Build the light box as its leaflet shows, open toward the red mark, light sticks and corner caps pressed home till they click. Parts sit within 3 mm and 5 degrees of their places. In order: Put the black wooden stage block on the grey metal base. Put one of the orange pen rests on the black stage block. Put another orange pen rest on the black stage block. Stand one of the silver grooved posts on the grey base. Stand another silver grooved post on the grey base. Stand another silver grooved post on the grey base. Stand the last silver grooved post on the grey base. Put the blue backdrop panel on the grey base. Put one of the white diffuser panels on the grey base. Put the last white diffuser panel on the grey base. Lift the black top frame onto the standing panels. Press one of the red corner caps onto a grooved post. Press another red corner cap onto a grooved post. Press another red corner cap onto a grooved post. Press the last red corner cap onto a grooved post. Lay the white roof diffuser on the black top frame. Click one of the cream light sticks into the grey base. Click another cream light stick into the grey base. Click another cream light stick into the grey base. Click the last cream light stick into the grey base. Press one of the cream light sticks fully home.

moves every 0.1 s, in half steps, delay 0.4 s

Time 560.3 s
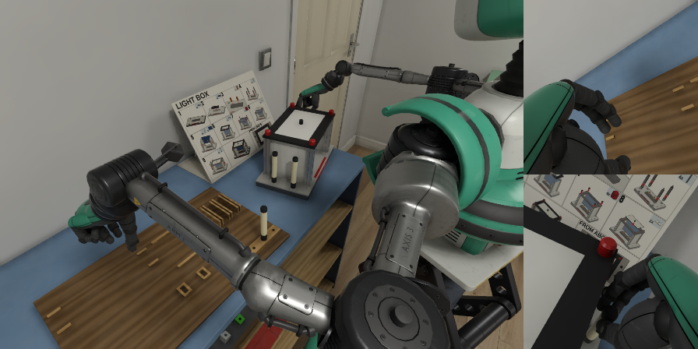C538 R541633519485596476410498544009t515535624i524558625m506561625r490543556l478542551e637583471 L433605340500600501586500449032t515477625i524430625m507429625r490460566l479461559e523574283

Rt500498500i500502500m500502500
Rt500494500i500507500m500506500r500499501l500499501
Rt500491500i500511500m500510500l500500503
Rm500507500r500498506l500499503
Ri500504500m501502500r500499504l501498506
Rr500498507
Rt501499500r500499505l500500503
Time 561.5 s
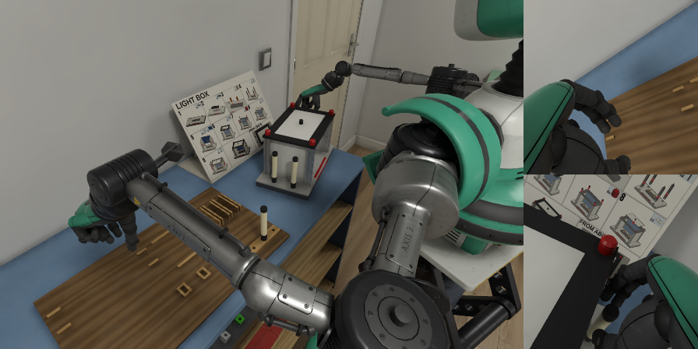C538 R541634519486596475410498544032t515524624i524570625m507571625r490540565l478540558e637584471 L433605341500600501586500449032t515477625i524430625m507429625r490460566l479461559e523574283

R500498500
hold
R500498500
R500498500
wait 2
R500498500
R500496500
R501490502
R501482502
R503476505
R503472505
R505466505
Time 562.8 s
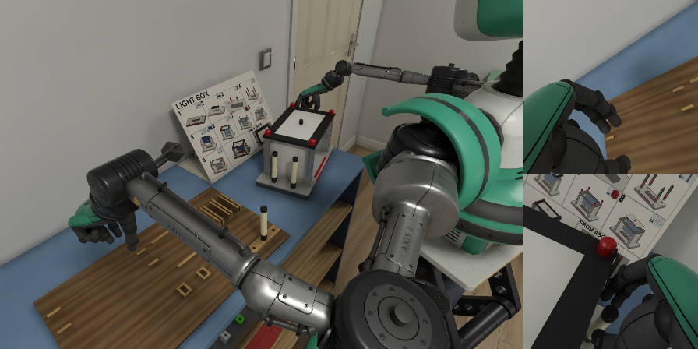C538 R541633519486596475410498544032t515524624i524570625m507571625r490540566l479539560e637583471 L433605341500600501586500449032t515477625i524430625m507429625r490460566l479461559e523574283

R506456508
R508442515
R509430519
R508426515
R509430507e499462504
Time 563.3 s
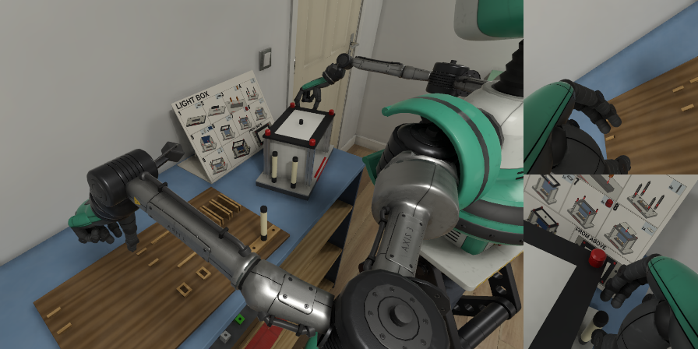C538 R541627520486596475410498544032t515524624i524570625m507571625r490540566l479539560e637581472 L433605341500600501586500449032t515477625i524430625m507429625r490460566l479461559e523574283

R504442480498498499500
R498458449498494501500
R493476421496492501500
R491486406494492500500
R489492401494490500500e532498505
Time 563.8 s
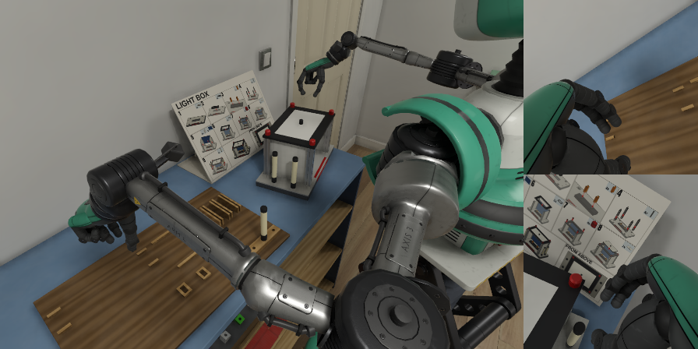C538 R543609523486596475410498544032t515524624i524570625m507571625r490540566l479539560e637572473 L433605341500600501586500449032t515477625i524430625m507429625r490460566l479461559e523574283

R487492401496490501500
R487488401496490501500
R487486401494492498500
R483490399494494498500
R477496400496494501500
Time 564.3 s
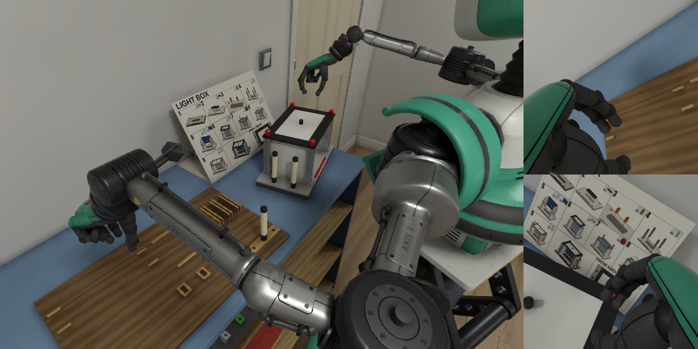C538 R542602503487595471408499538032t515524624i524570625m507571625r490540566l479539560e646571474 L433605340500600501586500449032t515477625i524430625m507429625r490460566l479461559e523574283

R468504399e484492499
R462508402
R459506403
R457504402500500500500
R459506403
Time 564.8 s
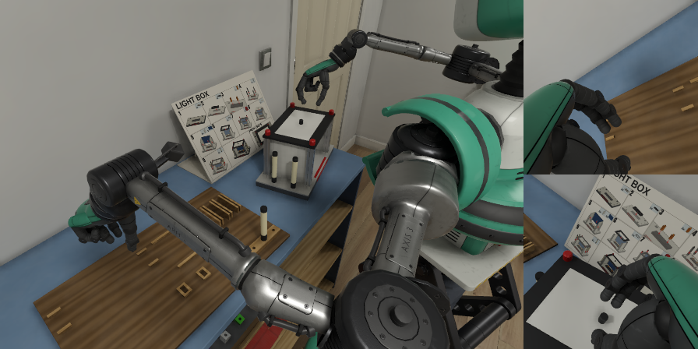C538 R537600476489594467405500532032t515524624i524570625m507571625r490540566l479539560e648571475 L433605341500600501586500449032t515477625i524430625m507429625r490460566l479461559e523574283

R461506404
R463504404
R465506405e443486480
R464506407
R464504407
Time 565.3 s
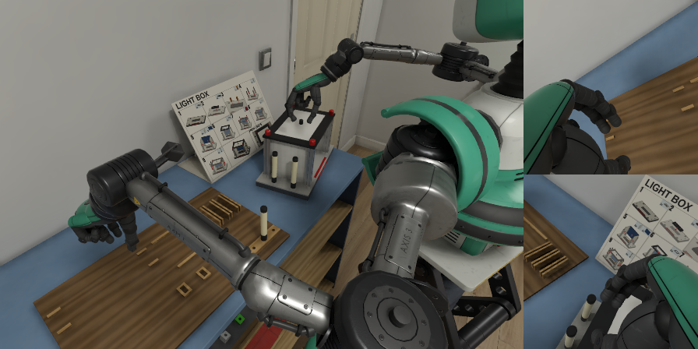C538 R526602450489594467405500532032t515524624i524570625m507571625r490540566l479539560e638568473 L433605341500600501586500449032t515477625i524430625m507429625r490460566l479461559e523574283

R466510407
R465506411
R465512417e441494465
R468520424
R470532437
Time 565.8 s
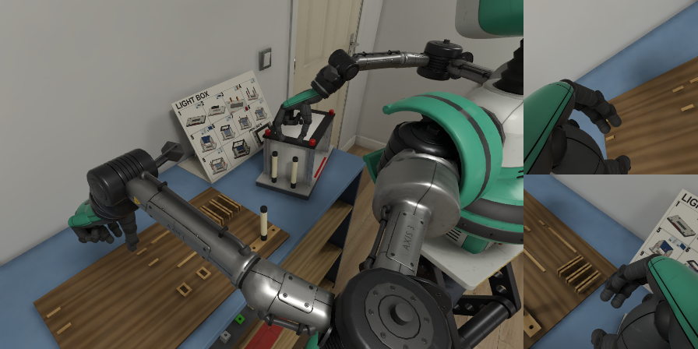C538 R516604424489594467405500532032t515524624i524570625m507571625r490540566l479539560e623566468 L433605341500600501586500449032t515477625i524430625m507429625r490460566l479461559e523573283

R471534448
R470540452
R469540454
R473540457
R479540465
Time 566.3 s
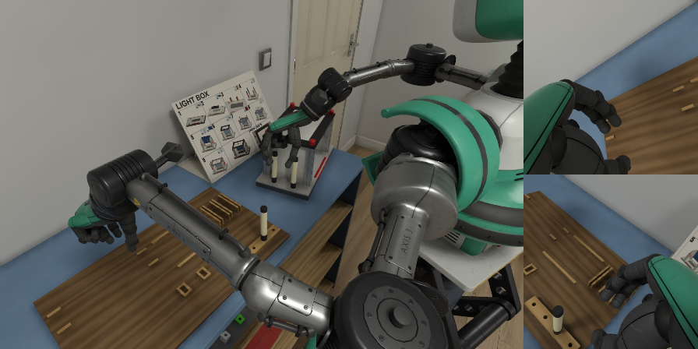C538 R507608403489594467405500532032t515524624i524570625m507571625r490540566l479539560e607566458 L433605340500600501586501449032t515477625i524430625m507429625r490460566l479461559e523574283

R486536477e486536477
R491534487
R497528495e498530491
R501526498
R500514500e502526499
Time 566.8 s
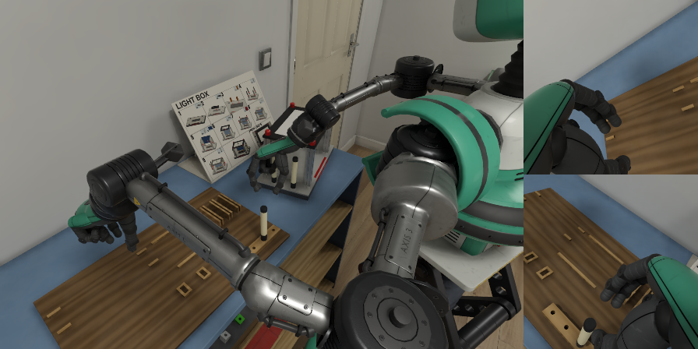C538 R499619391489594467405500532032t515524624i524570625m507571625r490540566l479539560e598572449 L433605340500600501586500449032t515477625i524430625m507429625r490460566l479461559e523574283

R500506500
hold
hold
hold
R500502500
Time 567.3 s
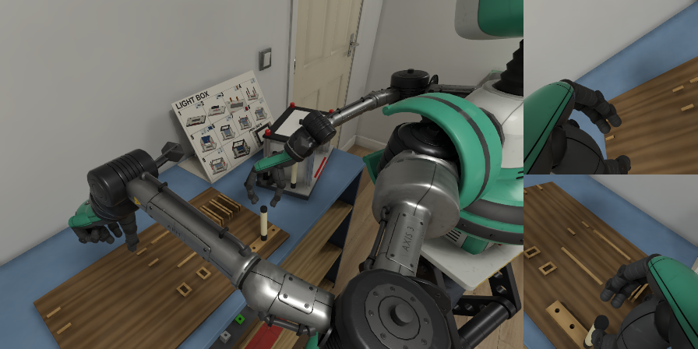C538 R498626389489594467405500532032t515524624i524570625m507571625r490540566l479539560e597580447 L433605341500600501586500449032t515477625i524430625m507429625r490460566l479461559e523573283

R500504500
R500510500
R500514500
R500516500
R502514501
R502512501e502518499
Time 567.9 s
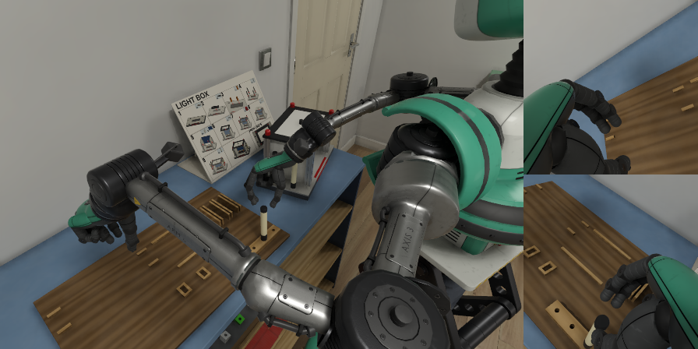C538 R498627390489594467405500532032t515524624i524570625m507571625r490540566l479539560e597581446 L433605340500600501586500449032t515477625i524430625m507429625r490460566l479461559e523574283

R500510500
R500512500e504524495
R500510500
R500508500e503516497
R500506500
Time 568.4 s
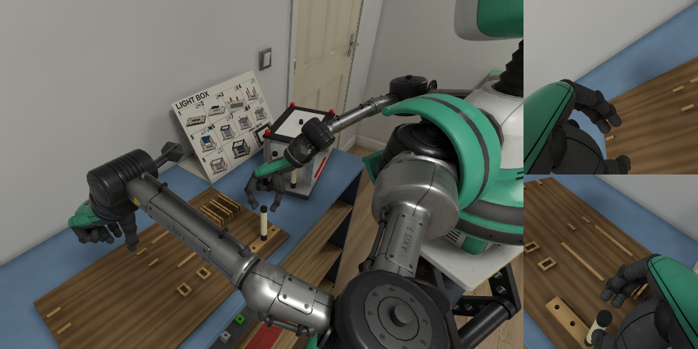C538 R498631390489594467405500532032t515524624i524570625m507571625r490540566l479539560e598584446 L433605340500600501586500449032t515477625i524430625m507429625r490460566l479461559e523574283

hold
hold
hold
Rt500505500i500495500m500495500
Rt500510500i500490500m500490500
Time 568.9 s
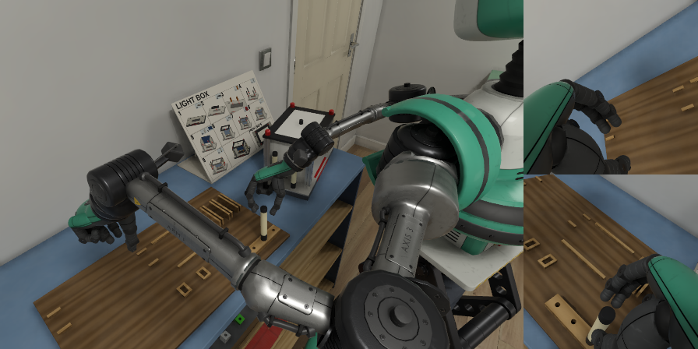C538 R498634389489594467405500532032t515524624i524570625m507571625r490540566l479539560e598588445 L433605340500600501586500449032t515477625i524430625m507429625r490460566l479461559e523574283

Rt500511500i500489500m500489500
Rt500503500i499499500m500499500
Rt501514495i498494498m499494497r500501498l500500498
Rt503527488i498488495m499488494r500500497
Rt504533483i497482493m499483492r500500497l501500497
Rt504531485r500500497
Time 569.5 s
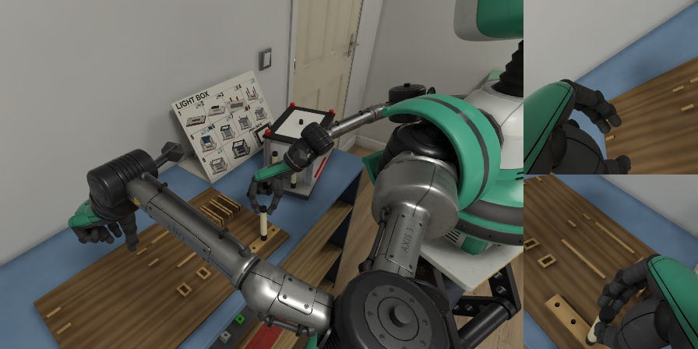C538 R498634389489594467405500532013t515532624i524560625m507561625r490540566l479539560e598588445 L433605340500600501586500449032t515477625i524430625m507429625r490460566l479461559e523574283

Rt504531485i497483493m499482492r500500497l501501498
Rr500500497l500500498
Rr500500497l500500498
Rt504529486i498484494m498483492l500500498
Rt504528487i498485494m498484492r500501497l500501498
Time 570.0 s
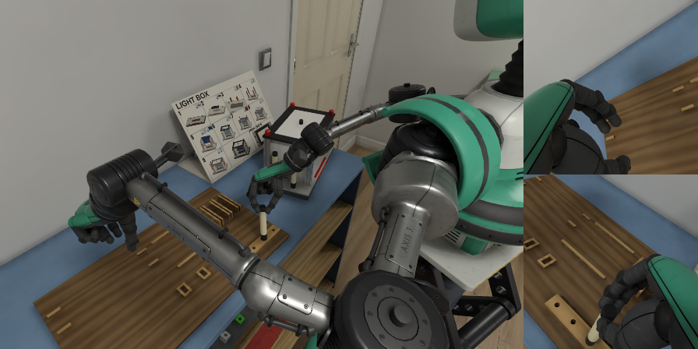C538 R498634390489594467405500532009t515537623i523560625m506561624r490540562l479539556e598588445 L433605341500600501586500449032t515477625i524430625m507429625r490460566l479461559e523574283

Rt503526488i497487495m499485493l500501498
R500496500t503525489i497489496r500501498l500501498
R502492501t502518493i498493497m501489495r500501498l500501498
R502488499t502515495m501490496
R501484498t502514495i498493498r500501499
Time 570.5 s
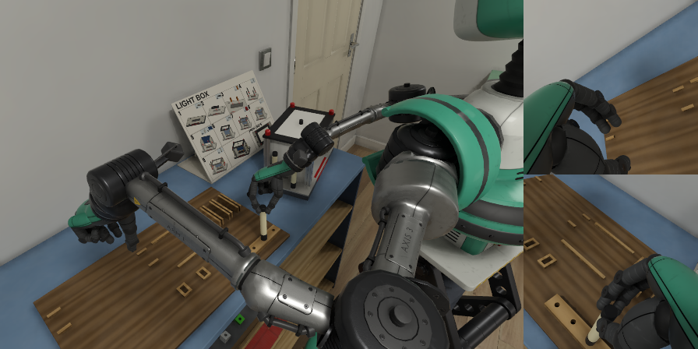C538 R498634390489594467405500532008t515537623i524558624m505561625r490541558l478540553e598588445 L433605340500600501586500449032t515477625i524430625m507429625r490460566l479461559e523574283

R500482500m500491496r499502500
R500482500
R502480501
R502474501
R500470500
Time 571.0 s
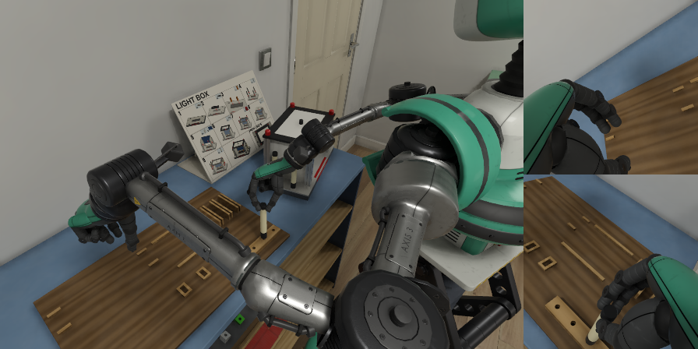C538 R498631389489594467405500532009t515536623i524558625m506561625r490542556l478542551e598587445 L433605341500600501586500449032t515477625i524430625m507429625r490460566l479461559e523574283

R500474500
R500484500
R500490500
hold
hold
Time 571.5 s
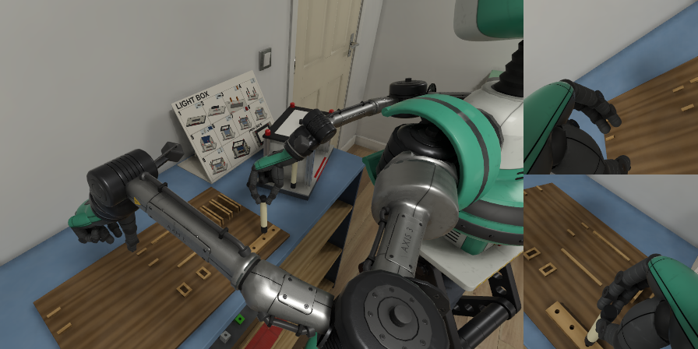C538 R498625389489594467405500532009t515536623i524558625m506561625r489543556l478542551e598585446 L433605341500600501586500449032t515477625i524430625m507429625r490460566l479461559e523574283

hold
R501498502
R507496506
R520490518
R535484531
R552480544e543474552
R564478552t501517494i498492496m500490495e555458562
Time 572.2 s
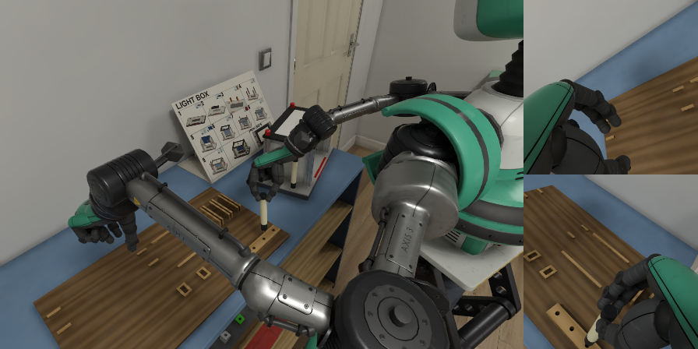C538 R498623389489594467405500532009t515536623i524558625m506561625r489543556l478542551e598584446 L433605340500600501586500449032t515477625i524430625m507429625r490460566l479461559e523574283

R570476560500500500500t502520492i498490495m499488494
R570478562t502523491i498489496m499487494
R567480563501500498500t503526488i498488495m499486493
R567482563501502498500t503528487i497487494m500485492
R569484565t503526487i497487494
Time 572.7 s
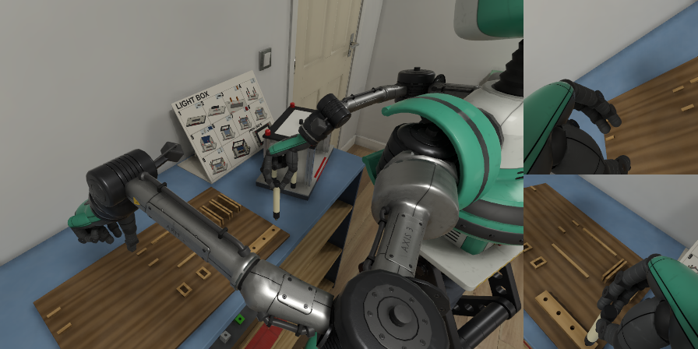C538 R508619398488594467405499532009t515536623i523558625m506561625r489543556l478542551e607579457 L433605341500600501586500449032t515477625i524430625m507429625r490460566l479461559e523573283

R570488568t503525488
R570488568i498487495
R568488567500500500500
R568488569
R565486571501500498500
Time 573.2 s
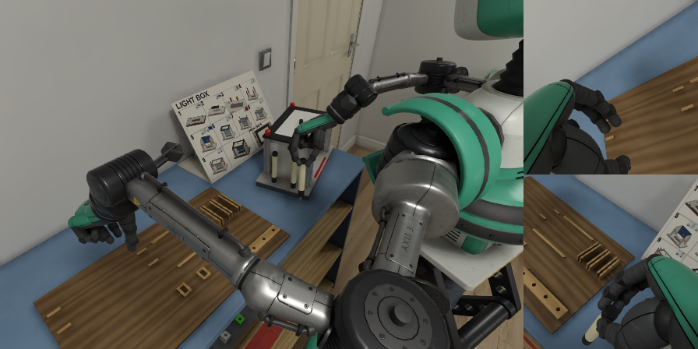C538 R527614415488594468406499534008t515537623i523558624m506561624r489543556l478542551e628578469 L433605340500600501586500449032t515477625i524430625m507429625r490460566l479461559e523574283

R560490573501502498500
R554494580
R548498587
R546500592t502524489
R545500592502502501500e559492490
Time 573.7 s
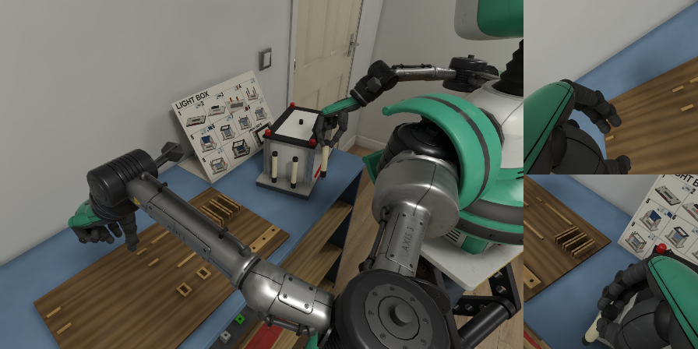C538 R545610433487594468406499534008t515537623i524558624m506561624r489543556l478542551e653578474 L433605341500600501586500449032t515477625i524430625m507429625r490460566l479461559e523574283

R541500589
R542500587
R542498587
R542502587501502498500
R540504586
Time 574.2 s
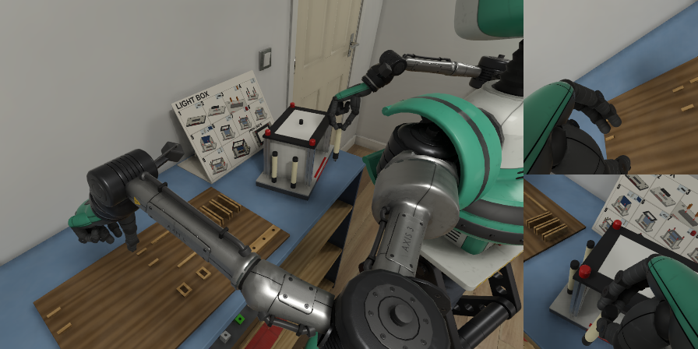C538 R559610456487594469406498535008t515537623i524558624m506561624r489543556l478542551e672577472 L433605341500600501586501449032t515477625i524430625m507429625r490460566l479461559e523574283

R534508587502502501500
R525510588502502501500e502498499
R522514590502504501500
R518516588
R504524580
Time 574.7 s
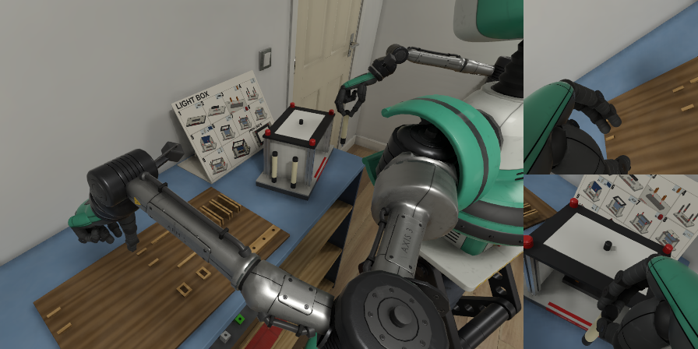C538 R570610480487594469407499536008t515537623i524558624m506561624r489543556l478542551e681577469 L433605340500600501586501449032t515477625i524430625m507429625r490460566l479461559e523574283

R485528575502502501500t502523490
R463530564
R443532554502502501500
R436534542
R441532533502502501500
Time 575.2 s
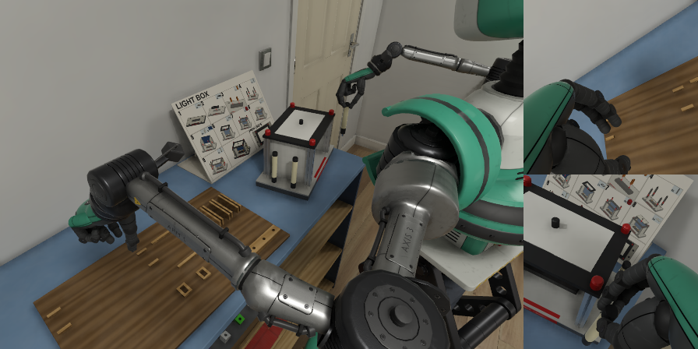C538 R575615503485594470408498538008t515537623i524558624m506561624r489543556l478542551e678579470 L433605340500600501586500449032t515477625i524430625m507429625r490460566l479461559e523574283

R454524514
R470516496502502501500e477500502
R482512484
R487508480
R491508481
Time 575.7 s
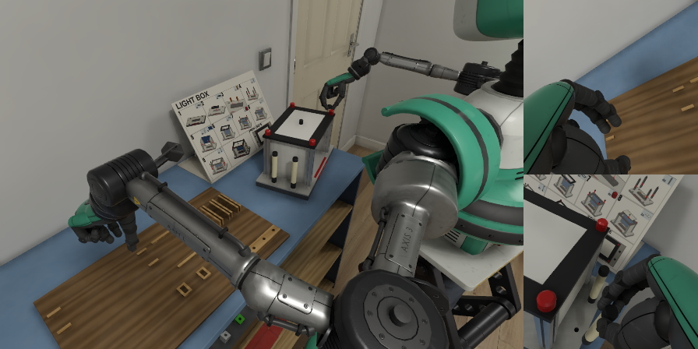C538 R562623517485594471408497539008t515537623i524557624m506561624r489543556l478542551e659583473 L433605341500600501586500449032t515477625i524430625m507429625r490460566l479461559e523574283

R492506485
R495504490
hold
hold
hold
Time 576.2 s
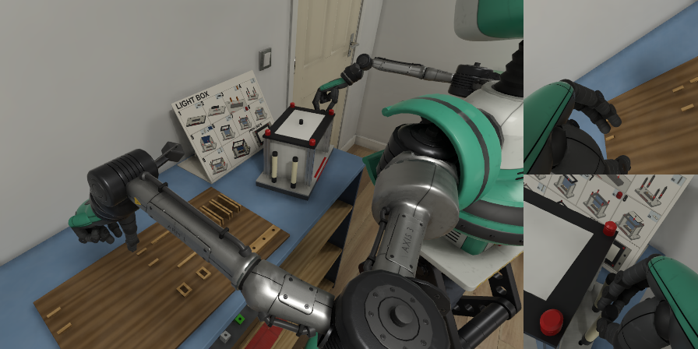C538 R556627514484595471408497540007t515537623i524557624m506561624r489543556l478542551e657583473 L433605340500600501586500449032t515477625i524430625m507429625r490460566l479461559e523574283

R501500498
hold
R501502498502500501500
R503504497
R503504497502500501500
R505504497504500501500
R505504497
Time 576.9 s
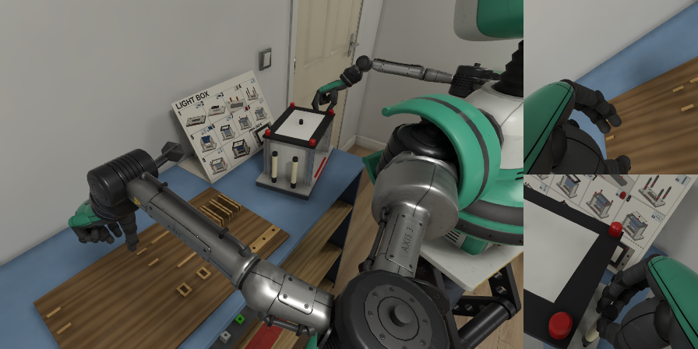C538 R556628513484595471408497540007t515537623i524557624m506561624r489543556l478542551e657584473 L433605341500600501586500449032t515477625i524430625m507429625r490460566l479461559e523574283

R503504497502500501500
R501502496502500501500
hold
R500500500
hold
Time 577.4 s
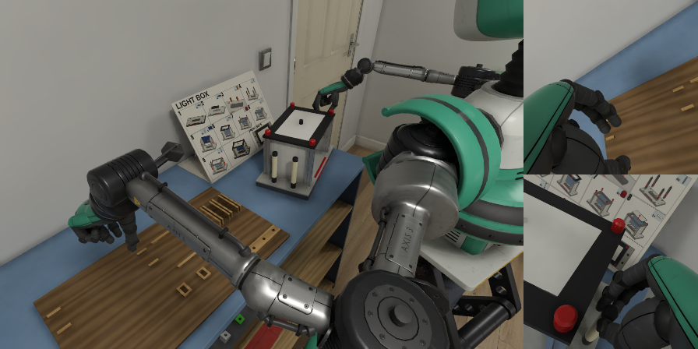C538 R557629512484595474408495540007t515537623i524557624m506561624r489543556l478542551e659584473 L433605341500600501586500449032t515477625i524430625m507429625r490460566l479461559e523574283

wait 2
R499498502
Rt502522491m500484492
R499500502
R499500502
Rt501516494i498493497m498488494r500500499
Rt501514495i498494498m498489495
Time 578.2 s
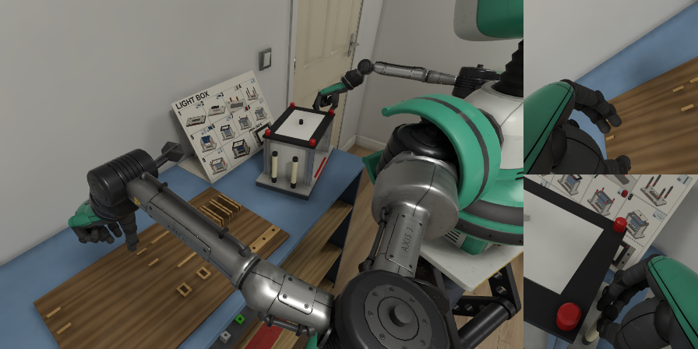C538 R557630512484595475408495540007t515537623i524557624m506561624r489543556l478542551e659585473 L433605341500600501586500449032t515477625i524430625m507429625r490460566l479461559e523574283

hold
hold
R500498500501500498500
hold
R501498498502500494500t502516495i498493497m499488494
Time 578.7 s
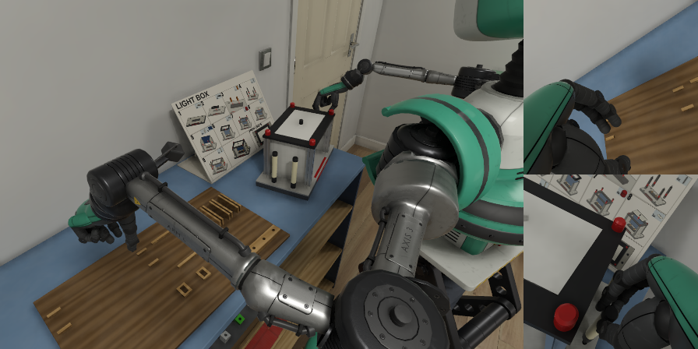C538 R556630512484595475408495540008t514536623i524557624m507561624r490543556l478542551e659585473 L433605341500600501586500449032t515477625i524430625m507429625r490460566l479461559e523574283

R502500499502500492500
R502498499504500495500
hold
R500498500501500498500
R500500500
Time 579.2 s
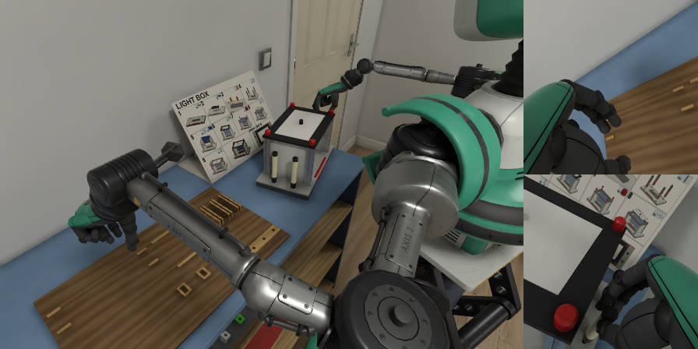C538 R557630512486596475408497540009t514535623i523557624m506560624r490543556l478542551e659584473 L433605341500600501586500449032t515477625i524430625m507429625r490460566l479461559e523574283

hold
hold
hold
R501500498
R499500498
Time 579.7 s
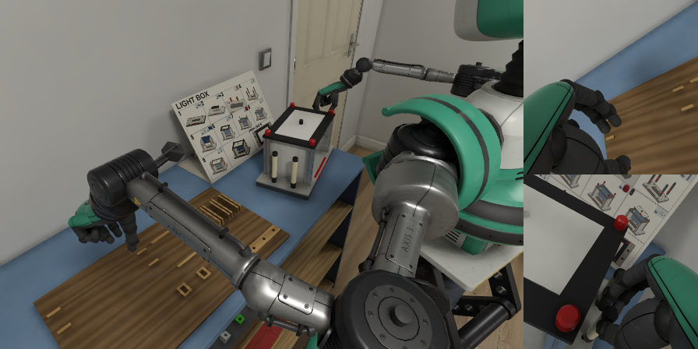C538 R557629512489597476408499540009t514535624i523557624m506560624r490543556l478542551e658583473 L433605341500600501586500449032t515477625i524430625m507429625r490460566l479461559e523574283

R499500498
R499500496
R499500496
R499500496
R497500495
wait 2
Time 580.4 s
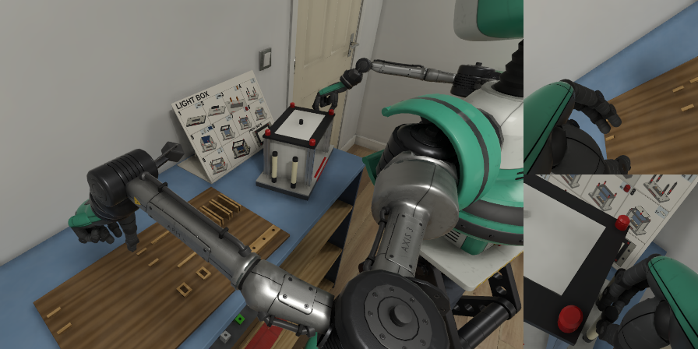C538 R557630511489597477408499540009t514535624i523557624m506560624r490543556l478542551e658583473 L433605341500600501586500449032t515477625i524430625m507429625r490460566l479461559e523574283

hold
hold
R499500498
hold
hold
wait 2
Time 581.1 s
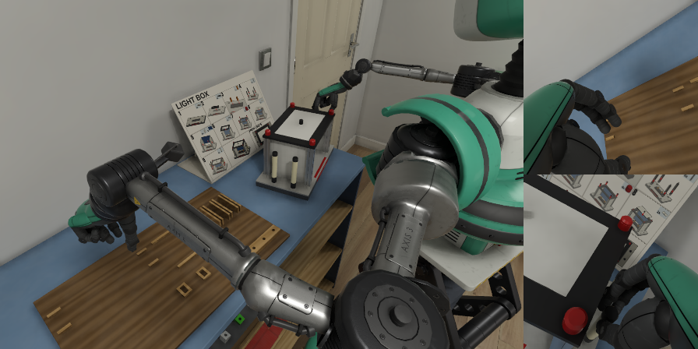C538 R556630511489597477408499540009t514535624i523557624m506560624r490543556l478542551e658583473 L433605341500600501586500449032t515477625i524430625m507429625r490460566l479461559e523574283

hold
R500502500
hold
R500502500
R500502500
hold
R501502498
hold
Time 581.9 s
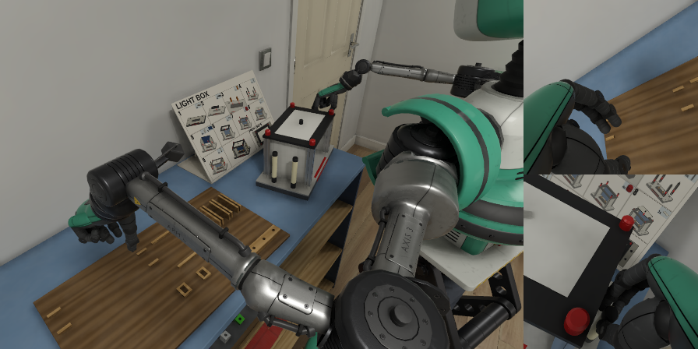C538 R556630510489597476408499540009t514535624i523557624m506560624r490543556l478542551e658584473 L433605341500600501586500449032t515477625i524430625m507429625r490460566l479461559e523574283

R500500500
hold
Rt502517493i499494497
R499502502
hold
R501504504t502518493i498493498m500487494
R501506504t503520492i498492497m500487493
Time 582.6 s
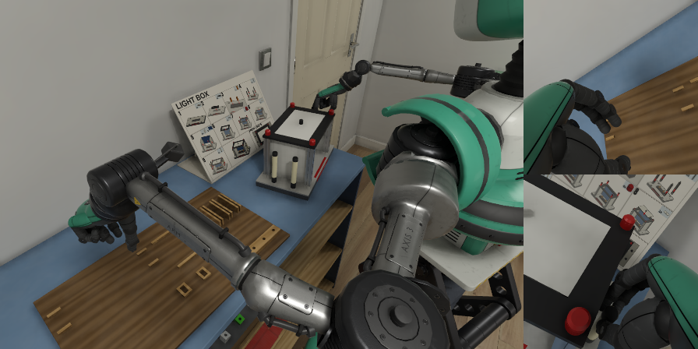C538 R556631510489597477408499540009t514535624i523557624m506560624r490543556l478542551e658584473 L433605341500600501586500449032t515477625i524430625m507429625r490460566l479461559e523574283

R501506504t503521492i498491497m500486493
R501508502t503524490i498490496m499485492
R502510501t503527488i498488495m499484491
R502510501t504530486i498487494m499482490
R502512501i498487495
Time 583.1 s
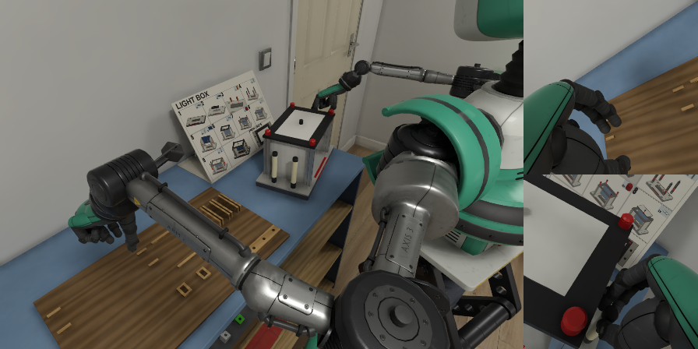C538 R556631511489597477408499540008t515536623i523557624m506560624r490543556l478542551e657584473 L433605340500600501586500449032t515477625i524430625m507429625r490460566l479461559e523574283

R502512501t503529487i498488495m497483492
R500514500t502528487i498489495m495486493
R499516502
R499516502t502526489i497490496m497485492
R502516501
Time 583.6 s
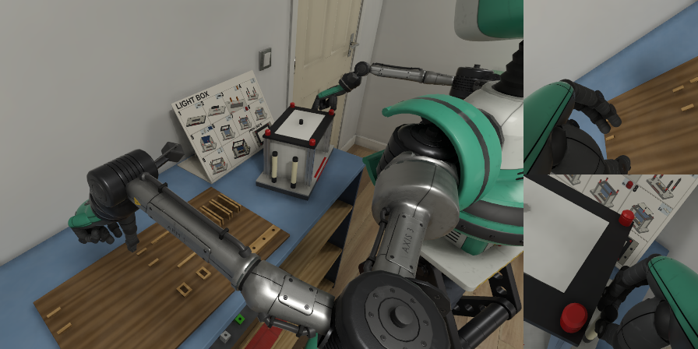C538 R556632511488597477408499540008t516535623i523556624m511560624r490543556l478542551e657585473 L433605340500600501586501449032t515477625i524430625m507429625r490460566l479461559e523574283

Rt502526489m499483492
hold
Rt501527487i498488495
hold
Rt500526488i498489495m497485492
